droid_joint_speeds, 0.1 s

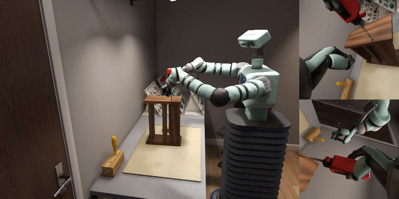R joints 90 28 -59 101 53 -87 33, 534 77 514, 84 -20 -51, 33 93 18, 32, tips -5 17 101, 18 60 105, 6 64 105. L joints 70 61 -47 91 108 -79 26, 556 199 409, 4 -3 -100, -77 64 -5, 0, tips 29 -54 86, 17 -35 53, 5 -33 53. Torso joints 372. Base. Camera 370 1484 821, 21 -93 -31, -98 -21 -4

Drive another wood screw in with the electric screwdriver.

[-0.05, 0.00, -0.02, 0.02, -0.06, 0.02, 0.02, 0.79, 0.000, 0.000, 0.000, 0.000, 0.000, 0.000, 0.000, 0.000, 0.000, 0.00, -0.01, 0.00, -0.01, 0.00, 0.00, -0.01, 1.00, 0.000, 0.000, 0.000, 0.000, 0.000, 0.000, 0.000, 0.000, 0.000, 0.000, 0.000, 0.000, 0.00]
